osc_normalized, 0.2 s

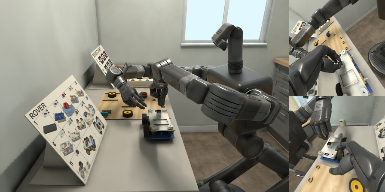R 470 -126 105, -73 9 -68, 13 99 0, 68, tips 15 5 125, 24 88 125, 7 89 126, -10 40 66, -21 40 59. L 400 -21 140, 0 0 -100, 13 99 0, 5, tips 15 -37 125, 24 -56 125, 6 -57 125, -10 -40 66, -21 -39 59. Base. Camera 662 866 551, -18 -91 -38, -98 20 0

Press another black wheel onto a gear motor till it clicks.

[-0.004, -0.008, 0.001, 0.004, -0.002, 0.000, -0.42, 0.000, 0.000, 0.000, 0.000, 0.000, 0.000, 0.000, 0.000, 0.000, 0.000, 0.000, 0.000, 0.000, 0.000, 0.000, -0.004, -0.008, 0.002, 0.004, -0.002, 0.000, 0.90, 0.000, 0.000, 0.000, 0.000, 0.000, 0.000, 0.000, 0.000, 0.000, 0.000, 0.000, 0.000, 0.000, 0.000, 0.000, -0.120, -0.314, -0.002]
